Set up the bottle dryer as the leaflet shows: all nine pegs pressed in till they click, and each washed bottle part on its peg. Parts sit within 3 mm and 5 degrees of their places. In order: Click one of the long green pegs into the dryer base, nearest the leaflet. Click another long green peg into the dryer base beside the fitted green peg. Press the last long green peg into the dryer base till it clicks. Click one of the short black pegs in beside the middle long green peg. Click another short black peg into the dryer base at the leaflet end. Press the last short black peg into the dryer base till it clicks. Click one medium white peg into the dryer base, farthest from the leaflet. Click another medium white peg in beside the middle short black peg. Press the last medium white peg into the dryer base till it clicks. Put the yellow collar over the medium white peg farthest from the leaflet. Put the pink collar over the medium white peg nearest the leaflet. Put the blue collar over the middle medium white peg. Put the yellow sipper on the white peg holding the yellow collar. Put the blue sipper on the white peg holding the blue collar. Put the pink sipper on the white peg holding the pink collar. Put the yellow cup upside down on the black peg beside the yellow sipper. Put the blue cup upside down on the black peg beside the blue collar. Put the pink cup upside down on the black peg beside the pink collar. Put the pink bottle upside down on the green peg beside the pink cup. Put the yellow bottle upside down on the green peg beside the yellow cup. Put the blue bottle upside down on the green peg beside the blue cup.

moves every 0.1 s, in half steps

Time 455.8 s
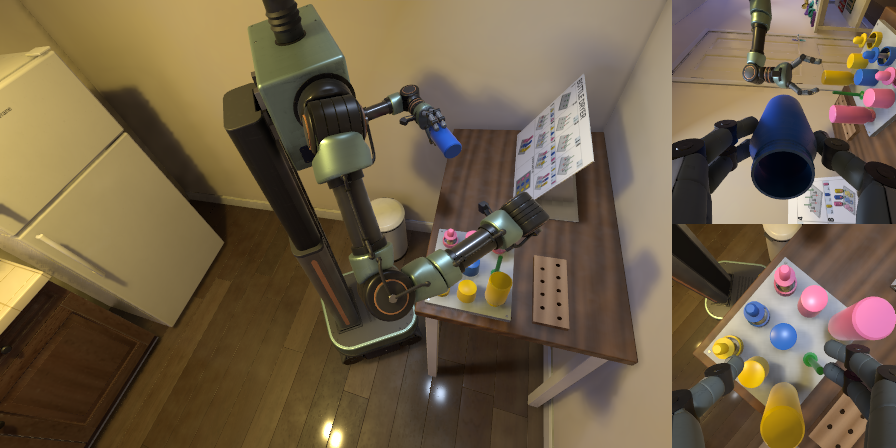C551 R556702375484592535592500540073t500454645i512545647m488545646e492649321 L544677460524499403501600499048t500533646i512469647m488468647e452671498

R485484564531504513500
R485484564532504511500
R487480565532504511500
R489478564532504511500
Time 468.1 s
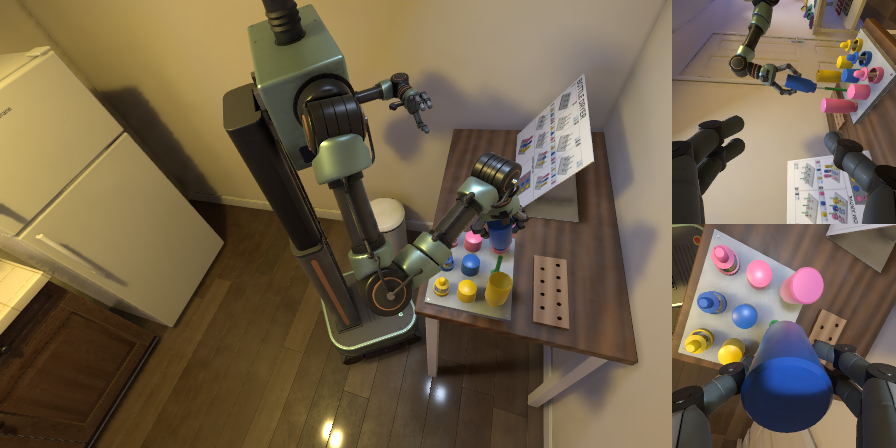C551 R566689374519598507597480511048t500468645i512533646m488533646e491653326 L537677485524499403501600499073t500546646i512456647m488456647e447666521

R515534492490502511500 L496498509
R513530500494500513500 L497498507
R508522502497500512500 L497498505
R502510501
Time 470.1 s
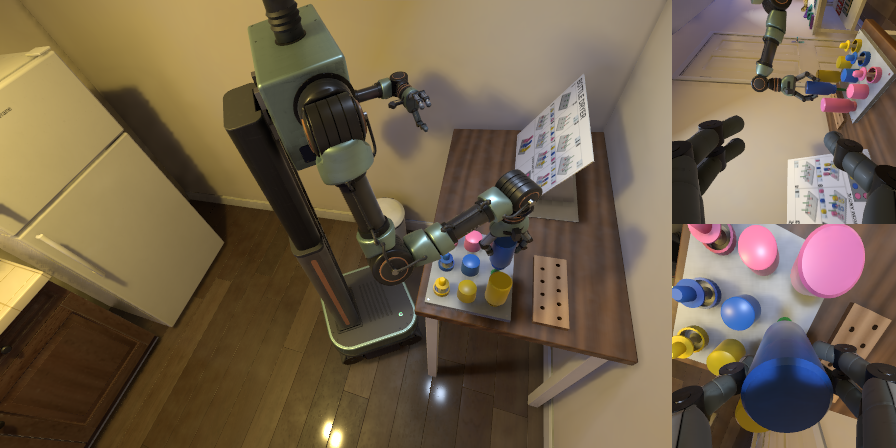C551 R571711374501600500599499512048t500468645i512533646m488533646e494666349 L537677487524499403501600499073t500546646i512456647m488456647e446665522

R497524501
R498524499500500500500
R498526499
R498526499
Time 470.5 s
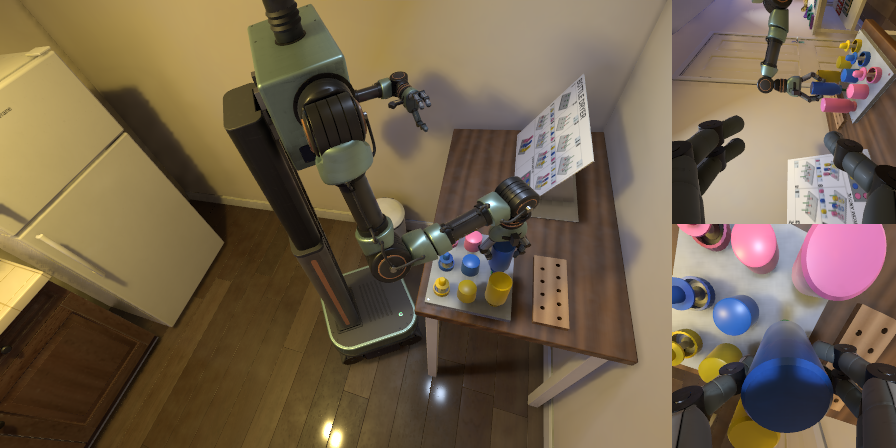C551 R571716374500600499599500512048t500468645i512533646m488533646e493667351 L537677487524499403501600499073t500546646i512456647m488456647e446665522

R498526499
R498522499
R498518499
R498512499
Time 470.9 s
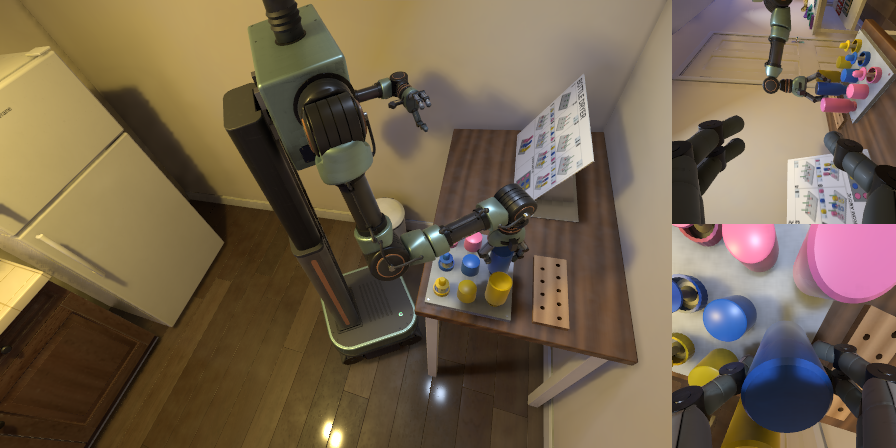C551 R571722374500600500599500512048t500468645i512533646m488533646e493667352 L537677487524499403501600499073t500546646i512456647m488456647e446665522

R498508499
hold
hold
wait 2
R500500500
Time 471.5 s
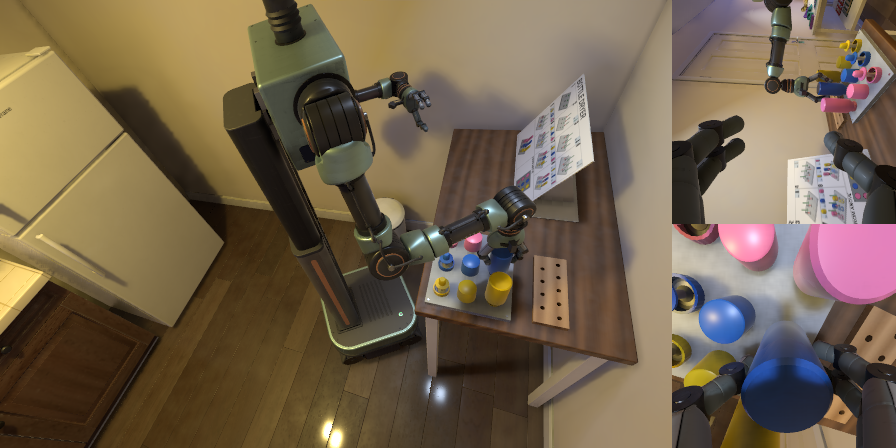C551 R571724374500600500599500512048t500468645i512533646m488533646e492667353 L537677487524499403501600499073t500546646i512456647m488456647e446665522

hold
R498502499
hold
R497502501
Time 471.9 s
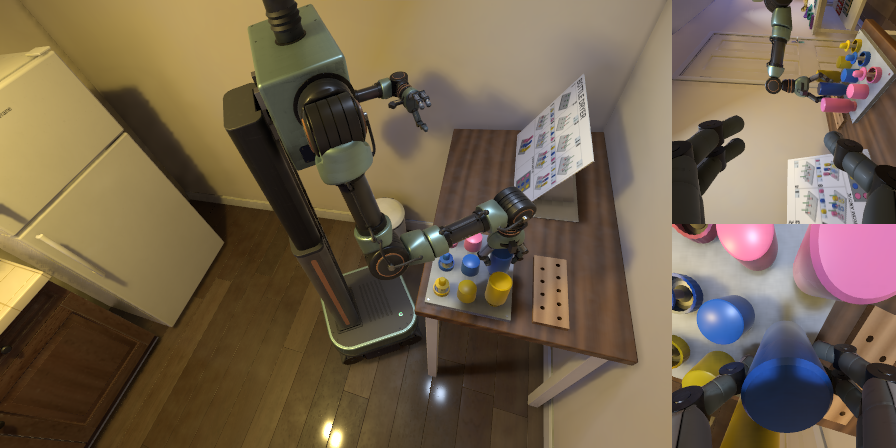C551 R571725374500600500599500512048t500468645i512533646m488533646e492667353 L537677487524499403501600499073t500546646i512456647m488456647e446665522

R497502501
hold
R498500499
R498502499
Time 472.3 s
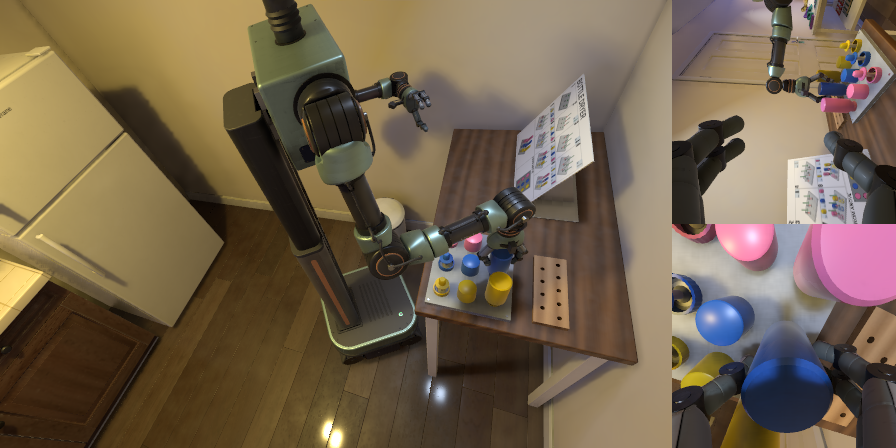C551 R571725374500600500599500512048t500468645i512533646m488533646e492667353 L537677487524499403501600499073t500546646i512456647m488456647e446665522

hold
R497502501
R498498499
R498498499
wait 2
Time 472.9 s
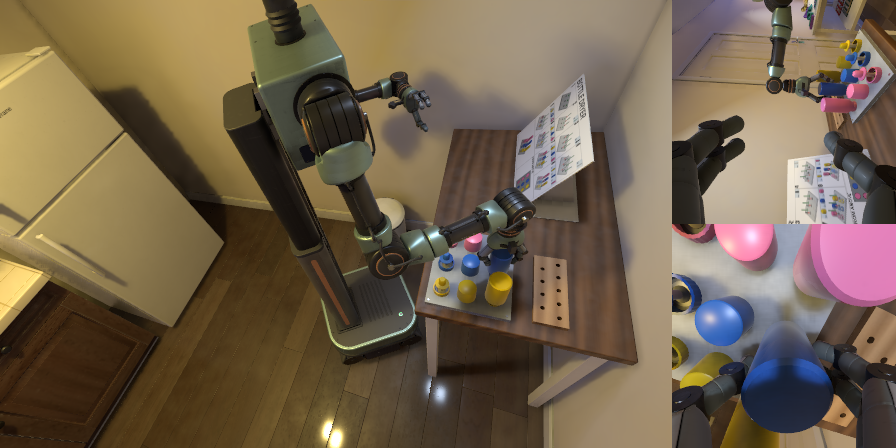C551 R571725374500600500599500512048t500468645i512533646m488533646e492667353 L537677487524499403501600499073t500546646i512456647m488456647e446665522

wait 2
Rt500508498i500493499m500493498
Rt500500499i500499500m500499500
Rt500499500i500502500m500502500
Rt500498500i500503500m500503500
Rt500497500i500504500m500504500
Rt500492500i500508500m500508500
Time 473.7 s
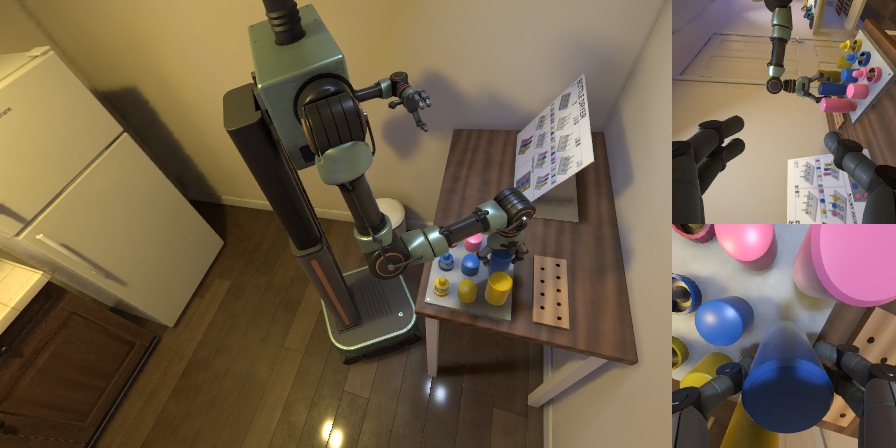C551 R571725374500600500599500512054t500465645i512536646m488536646e492667353 L537677487524499403501600499073t500546646i512456647m488456647e446665522

Rt500489500i500509500m500509500
hold
Rm500504500
hold
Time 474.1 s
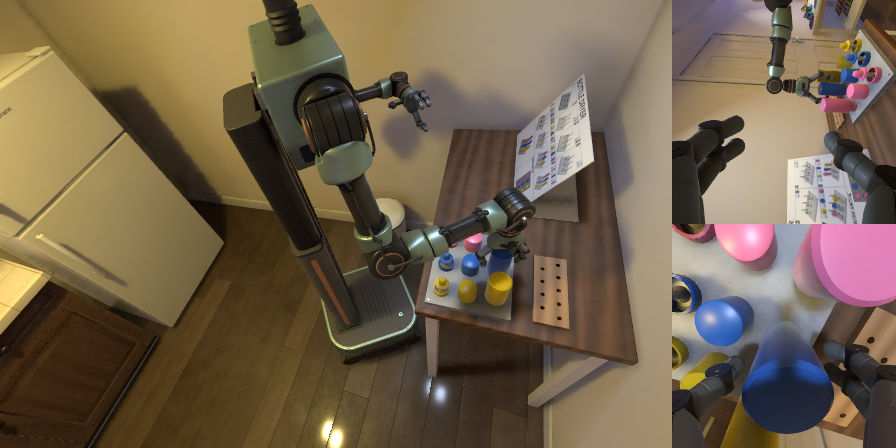C551 R571725374500600500599500512073t500454645i512544646m488544646e492667353 L537677487524499403501600499073t500546646i512456647m488456647e446665522

hold
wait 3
R498490499
R498480499
R498470499
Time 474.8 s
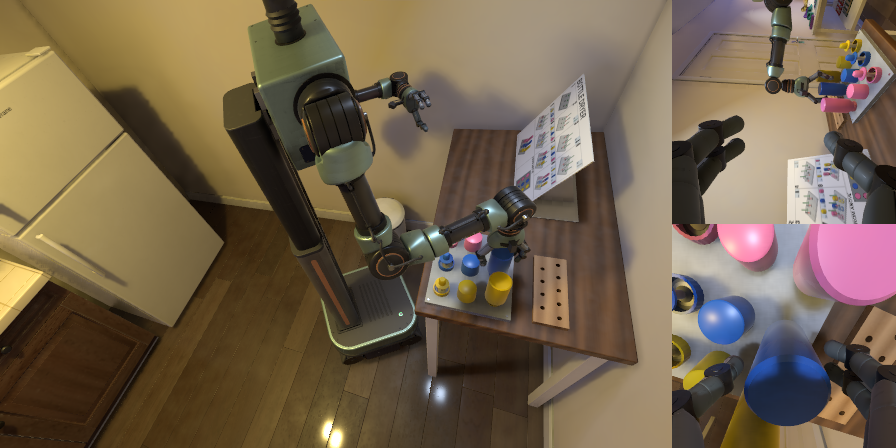C551 R571723374500600500599500512073t500454645i512544646m488544646e493667353 L537677487524499403501600499073t500546646i512456647m488456647e446665522

R496460498
R498448499
R499442497
R497438496
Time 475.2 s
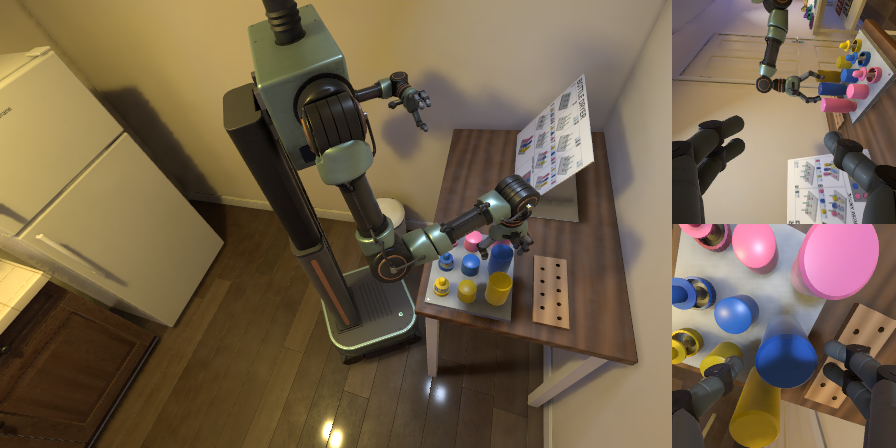C551 R571715374501600499599499512073t500454645i512545646m488544646e494666350 L537677487524499403501600499073t500546646i512456647m488456647e446665522

R495440493500496500500t500497500i500504500m500504500
R488452488498484499500
R484466483497474496500
R479474479497468496500t500495500i500505500m500505500
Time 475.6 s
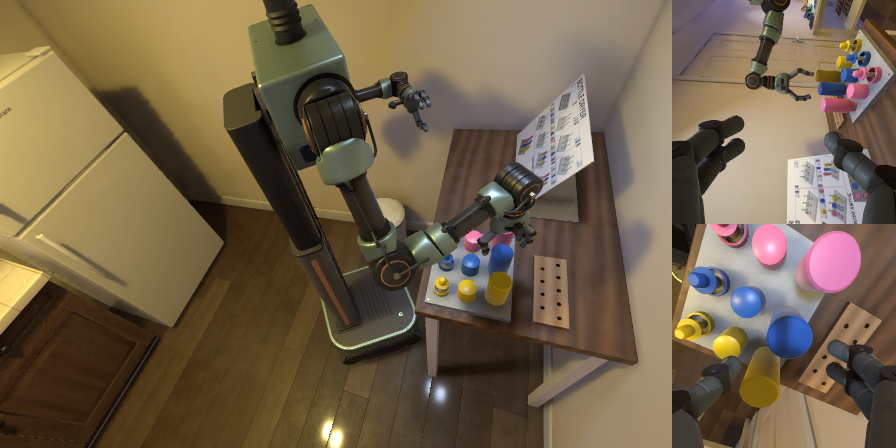C551 R569703371502600498597498522079t500451645i512548646m488548647e495663343 L537677487524499403501600499073t500546646i512456647m488456647e446665522

R478474476499466497500t500497500i500503500m500503500
R476476480499466497500t500493500i500507500m500507500
R477478484497468496500t500497500i500502500m500503500
R474478490498468499500t500493500i500507500m500507500
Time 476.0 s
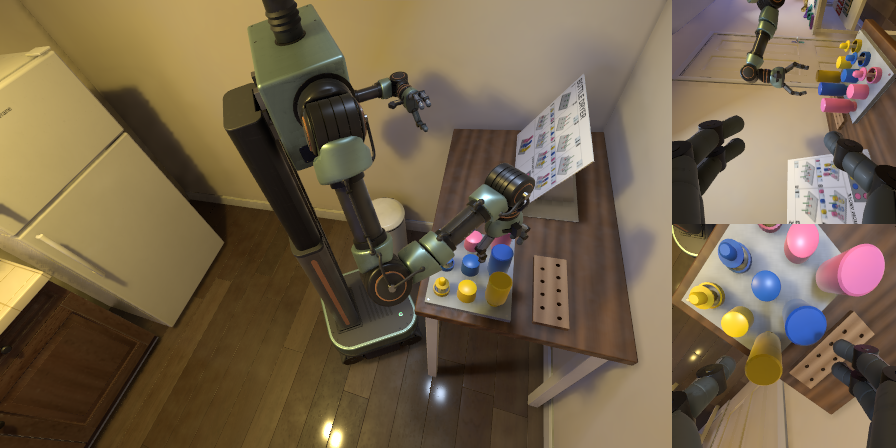C551 R565698368505600498590496543089t500446645i512553647m488553647e491657332 L537677487524499403501600499073t500546646i512456647m488456647e446665522

R472478493499466502500t500498500i500502500m500502500
R470480494499466502500t500492500i500508500m500508500
R470482494498468499500t500498500i500502500m500502500
R469484496499468502500t500492500i500508500m500508500
